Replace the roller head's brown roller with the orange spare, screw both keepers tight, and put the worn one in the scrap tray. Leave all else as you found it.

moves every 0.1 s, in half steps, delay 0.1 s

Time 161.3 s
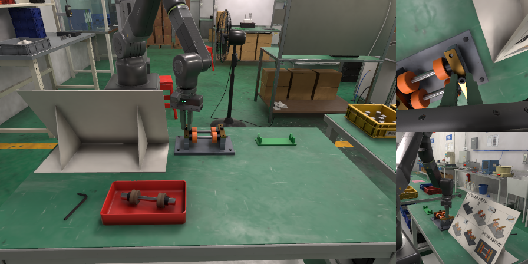C527 R498608461500600500404500527012e478470505

R501498502499586498500
R501498502499600498500
R501498502500602500500
R501498502500602500500
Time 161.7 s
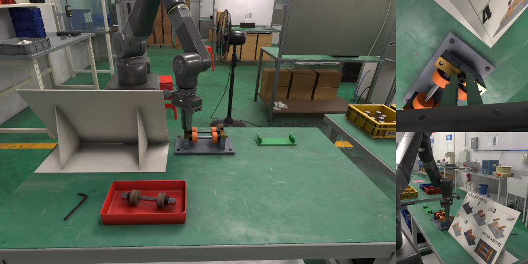C527 R498608461500600500443500583012e478470505

R500498500499602498500
R498498501500604497500
R498498501500604497500
R500498503500602500500
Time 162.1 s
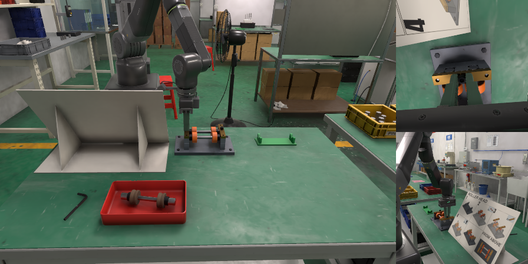C527 R498608461500600500518500598012e478470505

R500498503500600500500
R500498503500602500500
R500498503502602499500
R500498503502602499500
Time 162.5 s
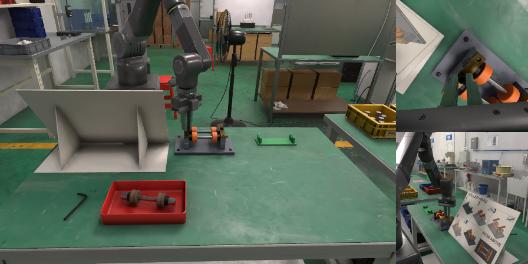C527 R498608461500600500582500558012e478470505

R500498503500602500500
R500498503499600498500
R500498503499600498500
R500498503502602499500
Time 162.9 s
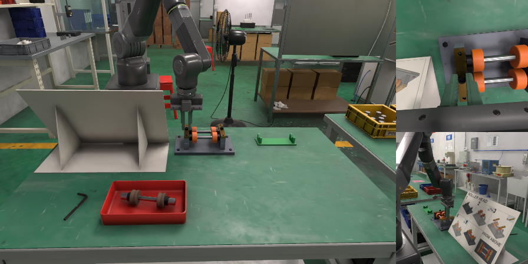C527 R498608461500600499599500485012e478470505

R500498503502602499500
R500498503500602500500
R501498502499602498500
R501498502499602498500
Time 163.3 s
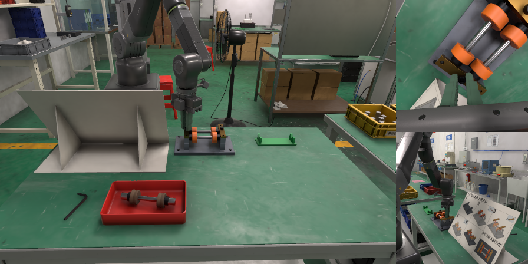C527 R498608461500600500560500420012e478470505

R501498502500600497500
R501498502500600497500
R501498502500602500500
R501498502500602500500
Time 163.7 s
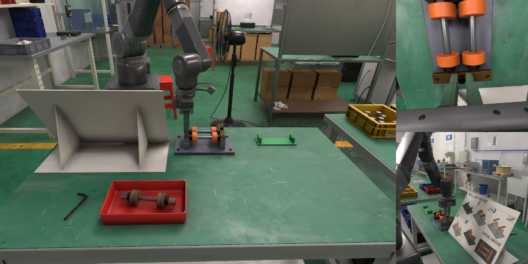C527 R498608461500600500487500401012e478470505

R501498502499594498514
R501498502499558498508
R501498502499520498500
hold
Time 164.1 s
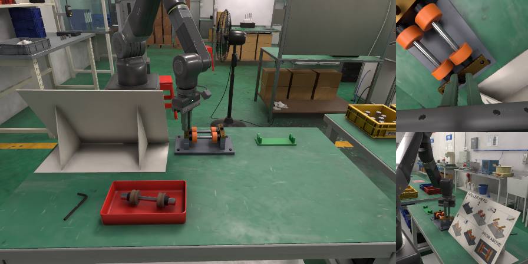C527 R498608461500600500444500417026e478470505

hold
hold
R497498502500492500500
R497498502500458500500
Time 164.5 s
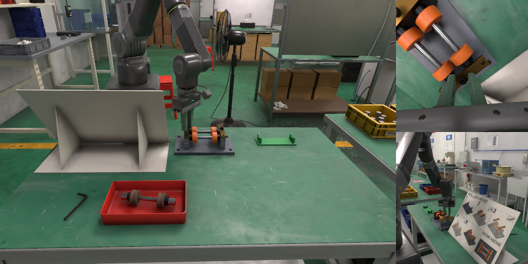C527 R498608461500600500446500416020e478470506

R497500502500420500500
R498500501500402500500
R498498501500398500500
R498498501500398500500
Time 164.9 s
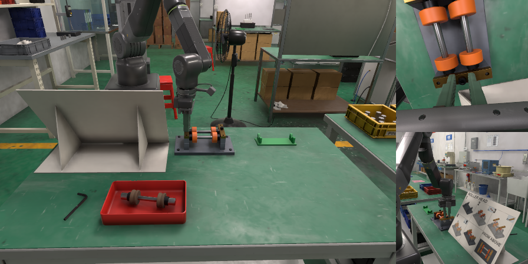C527 R498608461500600500512500401020e478470505

R497498502500398500500
R497498502500398500500
R498498501500398500500
R498498501500400500500
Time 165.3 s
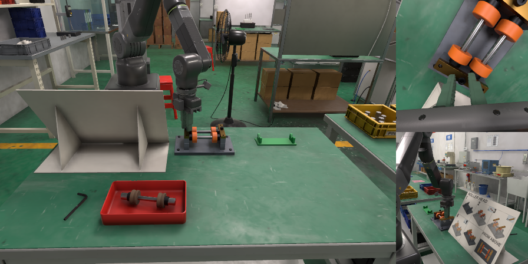C527 R498608461500600500578500437020e478470505

R498498501500400500500
R498498501500398500500
R498498501499398498500
R498498501499398498500
